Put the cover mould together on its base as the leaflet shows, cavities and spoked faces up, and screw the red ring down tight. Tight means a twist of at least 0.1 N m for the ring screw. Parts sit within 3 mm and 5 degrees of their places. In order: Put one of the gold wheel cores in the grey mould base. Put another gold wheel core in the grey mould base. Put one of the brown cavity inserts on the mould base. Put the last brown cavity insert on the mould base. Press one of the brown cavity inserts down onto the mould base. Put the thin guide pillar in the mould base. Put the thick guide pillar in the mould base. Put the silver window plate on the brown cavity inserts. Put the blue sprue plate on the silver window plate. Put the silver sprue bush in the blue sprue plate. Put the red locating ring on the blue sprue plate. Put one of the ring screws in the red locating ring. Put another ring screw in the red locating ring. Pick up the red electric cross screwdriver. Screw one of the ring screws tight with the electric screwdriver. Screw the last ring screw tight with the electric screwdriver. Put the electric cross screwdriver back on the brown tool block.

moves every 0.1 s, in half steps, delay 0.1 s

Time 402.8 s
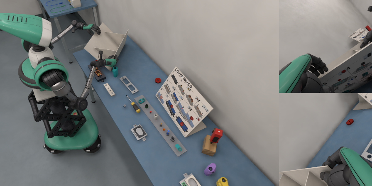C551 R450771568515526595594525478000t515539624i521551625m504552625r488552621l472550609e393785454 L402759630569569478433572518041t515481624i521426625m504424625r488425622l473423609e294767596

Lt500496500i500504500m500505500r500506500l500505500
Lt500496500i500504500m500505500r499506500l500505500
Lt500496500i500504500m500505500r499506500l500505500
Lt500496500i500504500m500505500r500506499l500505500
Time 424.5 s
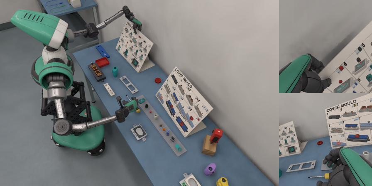C551 R484770452471557577594501535045t515517624i521576626m504577625r487578622l473579609e395747384 L494747624492598484406487467001t516460624i520442626m505446626r487449620l472450609e401727600

L504446502t499509500i500492499m500493498r500491501l500488500
L502422500t499514500i500486499m499488499r500485501l499481500
L483416490t500518500i500480498m499482500r500481501l500478500
L455430470t500519500i500481500m499480499r500480501l500482500
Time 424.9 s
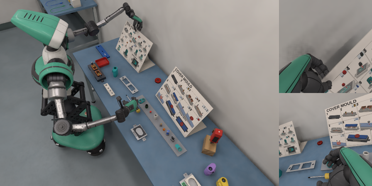C551 R484770452471557577594501535045t515517624i521576626m504577625r487578622l473579609e395747384 L495738625492598484406487467017t515468624i521434625m505439625r487440621l472439610e403720598

L427454455498500500500t500514500i500489500m499484499r500485501l500485500
L410478447494500499500i500498501m500491500r500491500l501491500
L402500442488502497500
L401520440477504492500m500500501e427586535
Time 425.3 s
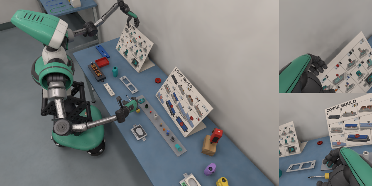C551 R484770452471557577594501535045t515517624i521576626m504577625r487578622l473579609e395747384 L480728615494598483406489467055t515487624i521417625m504418625r487419622l472416610e394733606

L406532443469504489500t500501500m500501500e404576544
L413542450464504485500e392568541
L419552454462506486500e394574521
L425562457460506484500e399588496
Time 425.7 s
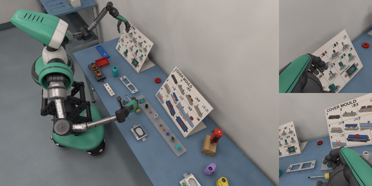C551 R484770452471557577594501535045t515517624i521576626m504577625r487578622l473579609e395747384 L464733605501594467405491471055t515488624i521418625m504418625r487418621l473416610e379744612

L430576463460506484500e401596474
L437592472462506486500e401598456
L444602482467504487500e408590441
L453606491471504489500
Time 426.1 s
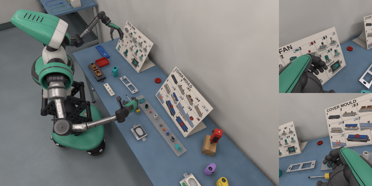C551 R484770452471557577594501535045t515517624i521576626m504577625r487578622l473579609e395747384 L449750597510580441403496478055t515488624i521418625m504418625r487418621l473416610e355767605

L461596496475502490500
L470582497479502492500
L476568498483502494500
L482552498489502495500
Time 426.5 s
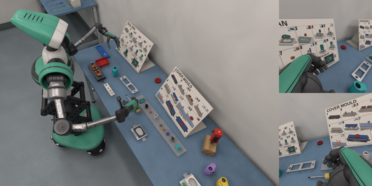C551 R484770452471557577594501535045t515517624i521576626m504577625r487578622l473579609e395747384 L443766595514569429402499479055t515488624i521418625m504418625r487418621l473416610e345775596

L488536499494502497500
L494516499
L498504500498500500500
hold
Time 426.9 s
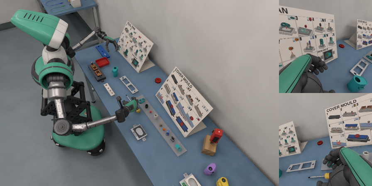C551 R484770452471557577594501535045t515517624i521576626m504577625r487578622l473579609e395746384 L440773595515564425402500480055t515488624i521418625m504418625r487418621l473416610e341778591

L500500500
hold
B494502506
B482506520
B466511536
B453514549
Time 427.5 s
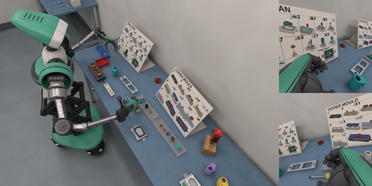C551 R483771456467557576592502538045t515517624i521576626m504577625r487578622l473579609e394747387 L433774598517565426403499477055t515488624i521418625m504418625r487418621l473416610e330778591

B445516557
B443517560
B446516557
B455513548
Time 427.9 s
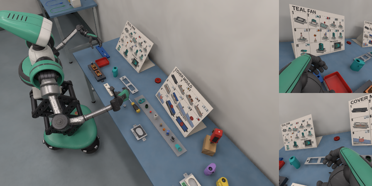C551 R463770477457557570585501552045t515517624i521576626m504577625r487578622l473579609e388746394 L392773609529564429408500462055t515488624i521418625m504418625r487418621l473416610e292778586

B468509535
B483506518
hold
hold
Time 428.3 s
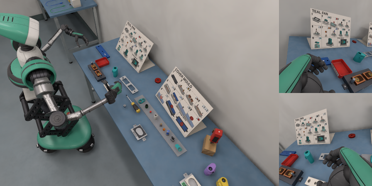C551 R452769486451557566581501559045t515517624i521576626m504577625r487578622l473579609e385746397 L370773612535564432411500454055t515488624i521418625m504418625r487418621l473416610e277778582

hold
hold
hold
hold
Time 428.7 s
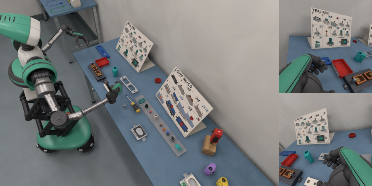C551 R453770487451557566581501559045t515517624i521576626m504577625r487578622l473579609e385746397 L371773612535564432411500454055t515488624i521418625m504418625r487418621l473416610e277778582

hold
hold
hold
hold
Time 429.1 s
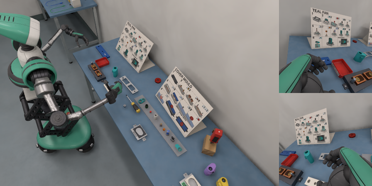C551 R453770487451557566581501559045t515517624i521576626m504577625r487578622l473579609e385746397 L371773612535565432411500454055t515488624i521418625m504418625r487418621l473416610e277778582

Li500499500
Lt500504501i499494501m500508497r500503499
Lt500512501i497486501m500523485r500518492l501513499
Lt500519500i495481499m501536463r502539471l505536487
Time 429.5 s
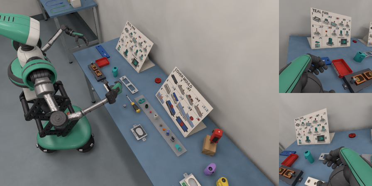C551 R453770487451557566581501559045t515517624i521576626m504577625r487578622l473579609e385746397 L371773612535565432411500454057t515491625i520414626m504423623r487420621l473416610e277778582

Lt500519498i495485498m502527457r503536454l506544465
Li497490498m501513470r502520456l504528454
Lm501503488l501508465
Lm500501494l500500487
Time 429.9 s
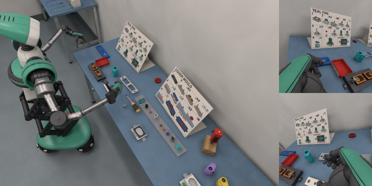C551 R453770487451557566581501559045t515517624i521576626m504577625r487578622l473579609e385746397 L371773612535565432411500454070t515511623i515395624m506456579r490460571l479462569e277778582

Ll501500498
Ri500501500m500499500 Lr500500499l501500498
Rt500495501i499507501m500492497r500496499 Ll500499497
Rt500485501i497517501m501479484r501479490l502488498 Ll500500498
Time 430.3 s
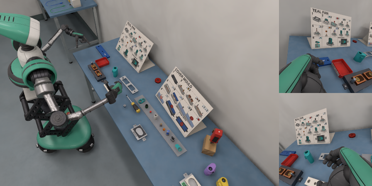C551 R453770487451557566581501559045t515516624i521577626m504577625r487577622l473579609e385746397 L371773612535565432411500454071t515512623i515396624m506457575r490460567l479461561e277778582

Rt500477500i495523499m502470466r502465470l505467485 Ll500500499
Rt500477498i495521497m502476460r503469453l506462467
Rm501489469r502484460l504474457
Rm501499485r501497479l501492467
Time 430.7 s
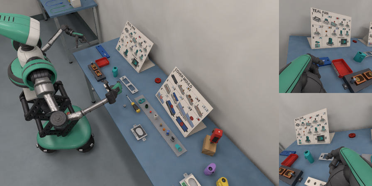C551 R453770487451557566581501559064t515494625i516601625m505546592r489542591l478547594e385746397 L371773612535564432411500454071t515512623i515396624m506457574r490460566l479461560e277778582

Rm500500493
Rr500501495
R505500506500502500500t500504501i500496501m500499498l501501498 L508500497502500502500t500496501i500504501
R516498522496508498500t500509501i500491501 L525502491506500503500t500491501i500510501
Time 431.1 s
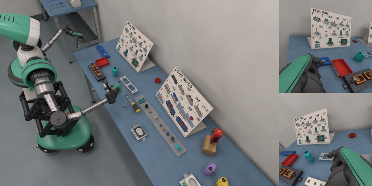C551 R453770487451557566581501559071t515488623i515605624m506544575r490540568l478539561e385746397 L371773612535565432411500454071t515512623i515396624m506457574r490460566l478461560e277778582

R533498545491516495500t500512501i500489501 L549504483513498507500t500489501i500512501
R547496568489522493500t500513500i500487500 L574508477519496510500t500487500i500509499
R555498583487528491500t500503501i500495501 L592512471523496514500t500488500i500509499
R554500593485534491500t501513501i501485501m500500498r500500498l500500498 L603514466528496515500t500488500i500511500
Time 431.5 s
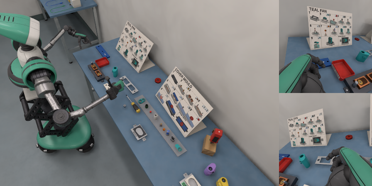C551 R459770494458561567586502552052t515501624i515593625m506544574r490540566l479539560e391744399 L380775609533571438412499453052t515500624i515409626m506457574r490460566l478461560e281778584

R538504597485538491500t500504500i500497500m500499500r499500500l500499500 L609514463528496515500t500487500i500513500
R508508600489542493500t500511500i500490500m500500499r500500499l500500499 L609516461528496515500t500488500i500513500
R476514599493542493500t500498499i500504499m500500501r500500501l500500501e513546547 L605520463528496515500t500490500i500511500
R447518596497542494500t500497499e497572555 L595524466527496513500t500491500i500505500
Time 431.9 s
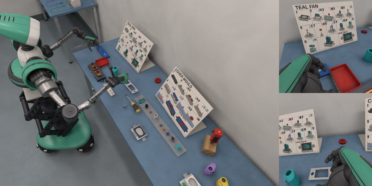C551 R468772512478570568596502529039t515509625i515584626m506543574r490540565l479539559e400744408 L401778603525584453413498451029t515485624i515424625m506457574r490460566l478461560e295775589

R431520589500542498500 L585526469523496512500t500499500i500504500
R428520582502540500500 L572526475519496508500t500497500
R435518573502536500500 L556522480515498507500t500499500i500503500
R444518562502530500500 L541520484513498505500t501492498i501508498m500500498r500500498l500500498
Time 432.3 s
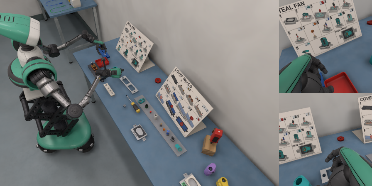C551 R457777531498571570600501502043t515507624i515587625m506543574r490540566l479539560e398759420 L418784597518593467414499449020t515479624i516430625m506457574r490460566l478461560e311773588

R457516553502524498500 L529514489508498503500t500499500i499500500m500499500r501500500l501500500
R474518541500514500500 Lm500500501
R489516527500508500500 Lt499502501r500500501l500500501
R497510512 L500500498
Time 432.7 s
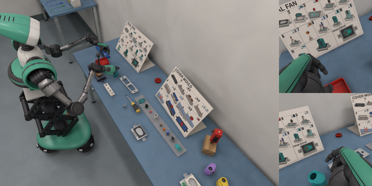C551 R449782543510571570599500485044t515506624i515587625m506543574r490540566l479539560e394771435 L424787595516595473414500448017t515476624i515431625m506457574r491460566l479461560e316772587

hold
hold
hold
R501516508 L504520500500498500500
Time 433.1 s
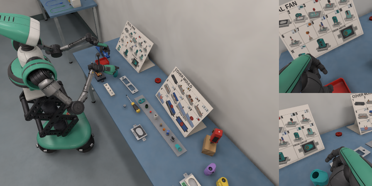C551 R448782544511571570599500484044t515506624i515587625m506543574r490540566l479539560e394772436 L424787595516595473414500448017t515476624i515430625m506457575r490460566l478461560e316772587

R504532518 L508542497502498502500
R505542526e496508520 L510556495502498502500
R507536525t500504500i499496500 L512552495t500496500i500503500
R504528522t500506500i499494500 L507542493500498500500t500494500i500505500
